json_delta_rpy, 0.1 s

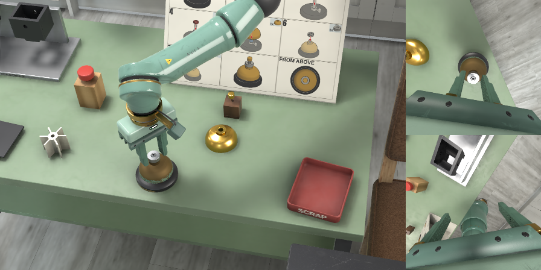R 469 -105 254, 0 0 -100, 0 -100 0, 110. L 545 438 73, 0 0 -100, 100 7 0, 36. Base. Camera 852 1260 1114, -30 -58 -75, -85 52 -6

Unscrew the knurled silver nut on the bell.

{"left": {"rotation": {"roll": 0.0, "pitch": 0.0, "yaw": -11.9}}}
